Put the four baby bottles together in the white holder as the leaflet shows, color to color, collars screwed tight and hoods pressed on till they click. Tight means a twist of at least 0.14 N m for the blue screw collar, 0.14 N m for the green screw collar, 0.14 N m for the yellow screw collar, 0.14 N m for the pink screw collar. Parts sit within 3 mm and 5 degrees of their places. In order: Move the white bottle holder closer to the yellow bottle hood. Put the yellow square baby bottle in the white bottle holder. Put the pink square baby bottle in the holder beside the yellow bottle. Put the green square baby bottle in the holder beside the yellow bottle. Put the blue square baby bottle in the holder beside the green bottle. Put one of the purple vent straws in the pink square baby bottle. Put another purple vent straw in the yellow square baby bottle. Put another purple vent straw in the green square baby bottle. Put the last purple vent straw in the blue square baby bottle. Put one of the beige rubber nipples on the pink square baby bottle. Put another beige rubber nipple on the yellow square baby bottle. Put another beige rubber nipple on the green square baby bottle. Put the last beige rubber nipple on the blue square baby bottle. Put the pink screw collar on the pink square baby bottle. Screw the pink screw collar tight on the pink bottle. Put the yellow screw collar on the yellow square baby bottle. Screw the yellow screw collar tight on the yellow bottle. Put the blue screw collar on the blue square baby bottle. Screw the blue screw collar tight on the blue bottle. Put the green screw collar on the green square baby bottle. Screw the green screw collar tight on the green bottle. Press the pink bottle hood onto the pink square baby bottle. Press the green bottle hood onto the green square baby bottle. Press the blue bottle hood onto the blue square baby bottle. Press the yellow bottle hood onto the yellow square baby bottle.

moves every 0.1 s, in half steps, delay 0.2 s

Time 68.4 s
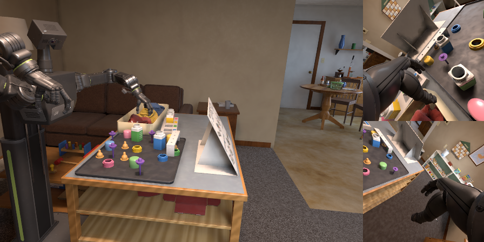C516 R409548436500600499598500518056t513505605i520574605m505574605r491534555l482533550e316513449 L450593611499600500406499535067t512500605i520421605m505421605r492466555l482467550e385550684

L475526450
L486524476
L493518492
hold
L497506500
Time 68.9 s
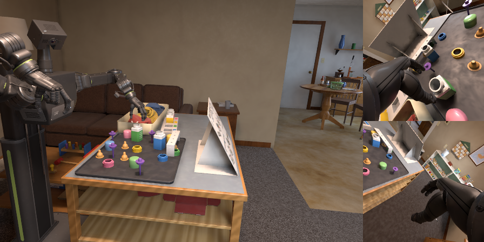C516 R409548436500600499598500518056t513505605i520574605m505574605r491534555l482533550e316513449 L444597598499600500409499540067t512500605i520421605m505421605r492466555l482467550e394550678

hold
hold
L499502502
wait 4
L498502503
hold
hold
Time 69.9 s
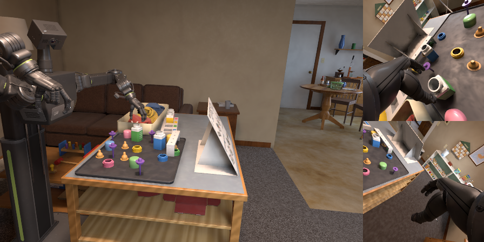C516 R409548436500600499598500518056t513505605i520574605m505574605r491534555l482533550e316513449 L444598598499600500409499541067t512500605i520421605m505421605r492466555l482467550e395550678

L499502502
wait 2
L498516499500498497500
L498530499500496497500
L498544499
L498548499
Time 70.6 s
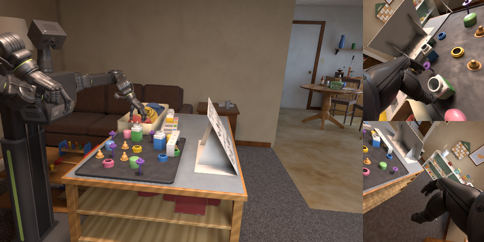C516 R409548436500600499598500518056t513505605i520574605m505574605r491534555l482533550e316513449 L444600598499600500408500540067t512500605i520421605m505421605r492466555l482467550e395551678

L498552499500498500500
L497550500e508512496
L497544500e506506495
L499532502t500498500i500502500m500503500
L499522502t500492500i500508500m500508500
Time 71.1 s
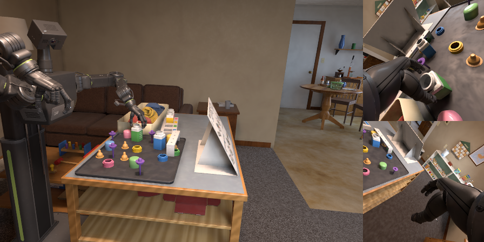C516 R409548436500600499598500518056t513505605i520574605m505574605r491534555l482533550e316513449 L444608598499600500408500538067t512500605i520421605m505421605r492466555l482467550e396554677

Lt500488500i500512500m500512500
Lt500489500i500511500m500512500
Lt500499500i500501500m500501500
Lt501492499i500502499m500502499r500500499l500500499
Lt501483498i500506499m500506498r500500497l500500498
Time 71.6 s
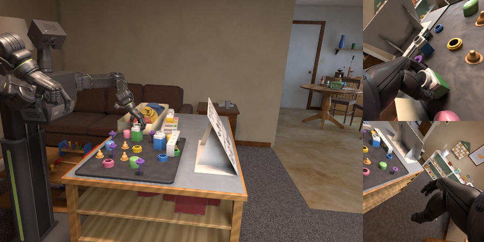C516 R409548436500600499598500518056t513505605i520574605m505574605r491534555l482533550e316513449 L445612598499600500408500538047t512492605i520432606m505432606r492466555l482467550e396555677

Lt501479497i499510499m500509498
Lt501481497m500509498l501500498
L499492502t501479496i499513499m499512498r500500498l501499498
L499476502r500500498
L499452504r500500498l500500498
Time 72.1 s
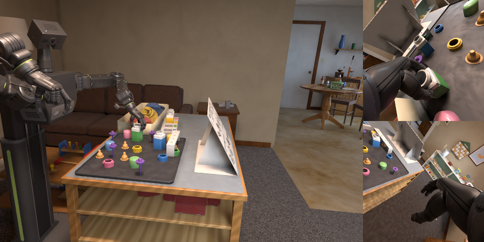C516 R409548436500600499598500518056t513505605i520574605m505574605r491534555l482533550e316513449 L445612598499600500408500538045t512489604i520432605m506431605r492466553l483467547e396555677

L504426508t502478496r500500498l500500498
L513404520
L526394532r500500498l500500498
L539398551500496500500
L553412566500490500500
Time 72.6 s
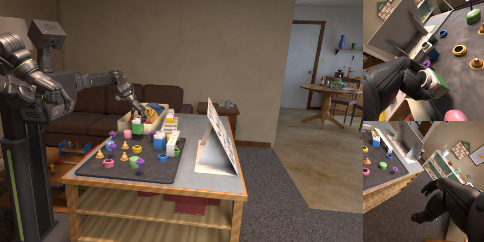C516 R409548436500600499598500518056t513505605i520574605m505574605r491534555l482533550e316513449 L446599600500600500408500538044t512490604i520433605m505433605r492466550l482467545e395551678

L563432582500484500500r499499499l500499499
L573452592500478500500
L579470601501474498500e488490506
L582486603501474498500
L581500605501476498500t501478496m500511498r500499499l500499500
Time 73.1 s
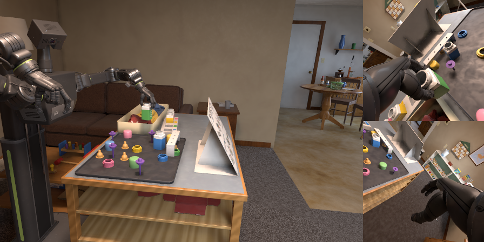C516 R409548436500600499598500518056t513505605i520574605m505574605r491534555l482533550e316513449 L460582617499600500404499528044t512490604i520433605m505433605r491466548l482466543e389547681

L581512605501476498500
L582524603501476498500
L581534601501476498500
L575548593501478498500
L565564583501482498500
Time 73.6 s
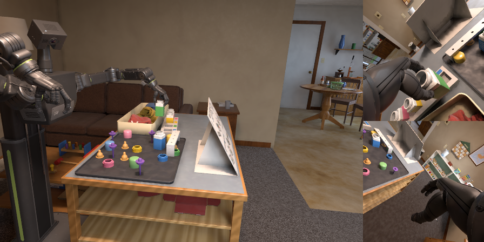C516 R409548436500600499598500518056t513505605i520574605m505574605r491534555l482533550e316513449 L476583636499600499401499513044t512490604i520433605m505433605r491465547l482465543e390547681

L548574565501488498500
L531576544e515514491
L516566525502496497500e509510495
L506552512
L500534503
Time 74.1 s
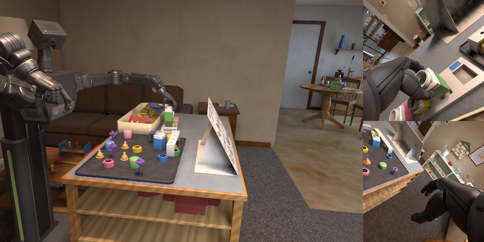C516 R409548436500600499598500518056t513505605i520574605m505574605r491534555l482533550e316513449 L488597651499600499400499503044t512490604i520433605m505433605r491465547l482465543e394551679

L497520500
hold
L497506500
hold
hold
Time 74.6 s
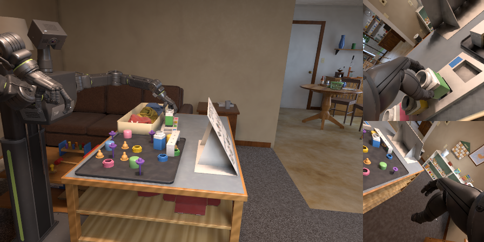C516 R409548436500600499598500518056t513505605i520574605m505574605r491534555l482533550e316513449 L488602651500600500400500502044t512490604i520433605m505433605r491465547l482465543e394552679

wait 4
L498500499
hold
hold
L497502500
L497506500
L496512502499500502500
L496514502
L496516502
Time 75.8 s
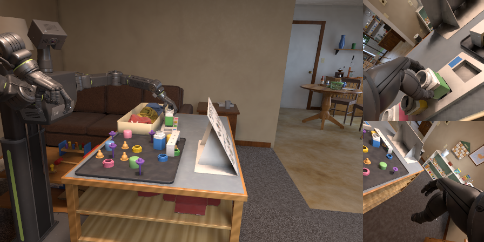C516 R409548436500600499598500518056t513505605i520574605m505574605r491534555l482533550e316513449 L488602651500600500400500502044t512490604i520433605m505433605r491465547l482465543e394552678

L497516500
L499516502
L499516502
L497516500
L497516500
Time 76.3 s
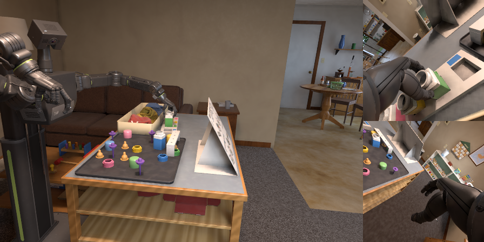C516 R409548436500600499598500518056t513505605i520574605m505574605r491534555l482533550e316513449 L488606651499600499400499502044t512490604i520433605m505433605r491465547l482465543e394553678

L497516500
L497516500
L497516500
L498516499
L500514500
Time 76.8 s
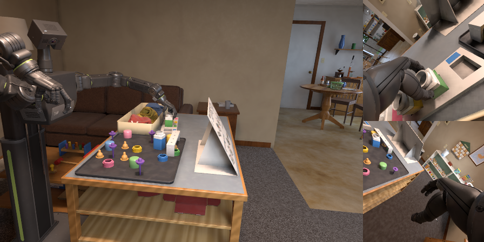C516 R409548436500600499598500518056t513505605i520574605m505574605r491534555l482533550e316513449 L488609651499600499400499502044t512490604i520433605m505433605r491465547l482465543e394554678

L498510499
L498506499
L497504500
hold
hold
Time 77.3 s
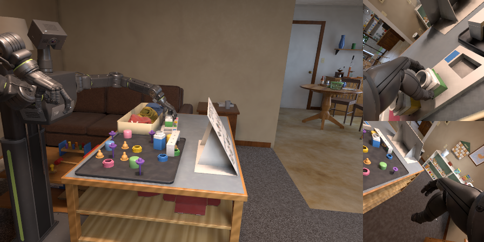C516 R409548436500600499598500518056t513505605i520574605m505574605r491534555l482533550e316513449 L488611651500600499400500502044t512490604i520433605m505433605r491465547l482465543e395555678

hold
Lt501480497i499510499m500510498r500499500
Lt500491499i500505499m500505499
Lt500501500i500499500m500499500r500501500
Lr500501500
Lt500501500i500498500m500498500
Lt500501500i500498500m500498500
Lt500503500i500496500m500496500
Lt500508500i500491500m500491500r500500503l500502502
Lt500508500r500501503l500501502
Lr500501506l500501505
Ll501501503
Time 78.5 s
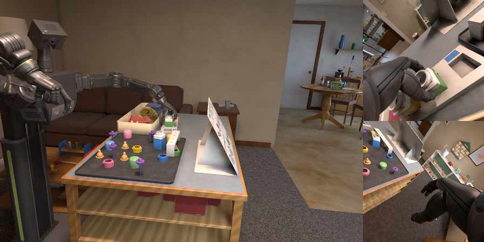C516 R409548436500600499598500518056t513505605i520574605m505574605r491534555l482533550e316513449 L488611651499600499400499502057t512495605i520426605m505426606r492465548l482465543e395555678

Ll500500502
Lr500500502l500500501
L498490499r500500502l500500501
L496474495t501499500l500500501
L495456474500502500500l500500501
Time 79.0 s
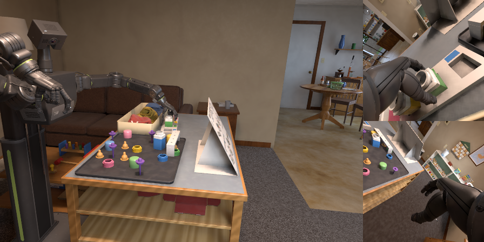C516 R409548436500600499598500518056t513505605i520574605m505574605r491534555l482533550e316513449 L488611651499600499400499502067t512501604i520421605m505421605r492466555l482467548e395555678

L492444448500506500500
L489446416500512500500l501500501
L489456390500516500500l501501501e526478480
L486468373500518500500e534478473
L485478369500518500500e542480465
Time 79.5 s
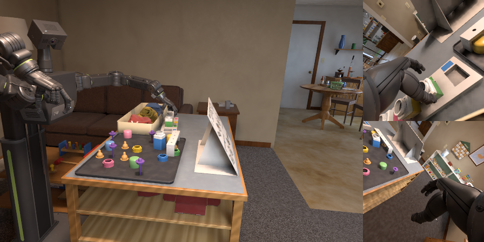C516 R409548436500600499598500518056t513505605i520574605m505574605r491534555l482533550e316513449 L486601639500600500400500507066t513500604i520421605m505421605r492466556l482467550e397552677

L483484365500518500500e542484462
L483486365500518500500
L483488365500518500500
L483486365498518499500
L481486367497518500500
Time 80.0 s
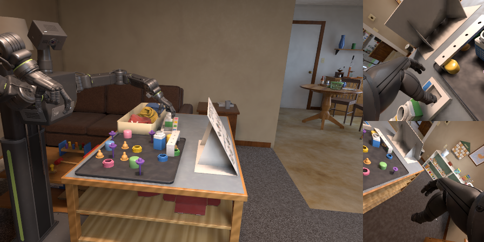C516 R409548436500600499598500518056t513505605i520574605m505574605r491534555l482533550e316513450 L484597614500600500402500519066t513500604i520421605m505421605r492466556l482468550e404549671

L481484367497518500500e550486435
L483486371500518500500e549484429
L485488375500518500500e546484427
L486498391500516500500e541488428
L487506409498512499500
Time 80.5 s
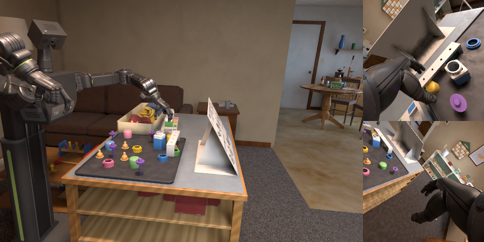C516 R409548436500600499598500518056t513505605i520574605m505574605r491534555l482533550e316513449 L481594586499600500405499531066t513500604i520421605m505421605r492466556l482468550e414547658

L491516440498508499500
L494520468
L497520488
hold
L497508500
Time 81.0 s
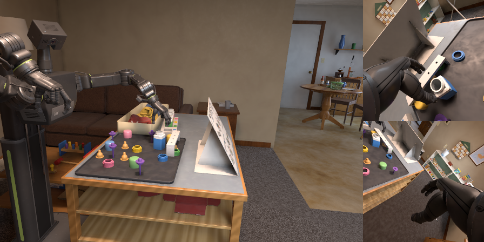C516 R409548436500600499598500518056t513505605i520574605m505574605r491534555l482533550e316513450 L479596571500600500407500538066t513500604i520421605m505421605r492466556l482468550e421546647

hold
hold
L499502502
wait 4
L499502504
hold
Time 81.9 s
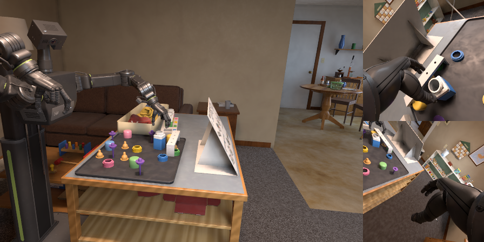C516 R409548436500600499598500518056t513505605i520574605m505574605r491534555l482533550e316513449 L479597570500600500407500538066t513500604i520421605m505421605r492466556l482468550e421547646

hold
L498500503
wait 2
L496516502
L496534502
L496548502
L496554502
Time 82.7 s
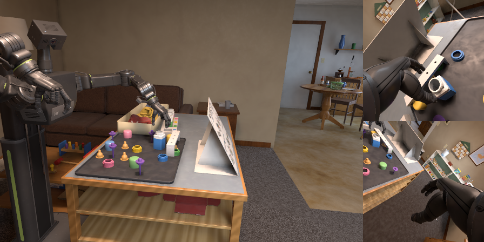C516 R409548436500600499598500518056t513505605i520574605m505574605r491534555l482533550e316513449 L479598571500600500407500538066t513500604i520421605m505421605r492466556l482468550e421548646

L497554500
L497552500
L499544502
L499534502t500497500i500503500m500503500
L499520502t500491500i500508500m500508500
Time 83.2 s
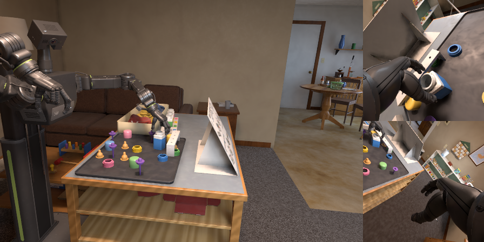C516 R409548436500600499598500518056t513505605i520574605m505574605r491534555l482533550e316513449 L479608571500600500407500538066t513500604i520421605m505421605r492466556l482468550e421554646

L498512503t500488500i500512500m500512500
Lt500488500i500512500m500512500
Lt500495500i500502500m500502500
Lt500488499i500504500m500503499r500500498l500499498
Lt501479497i499507499m500507498l500500498
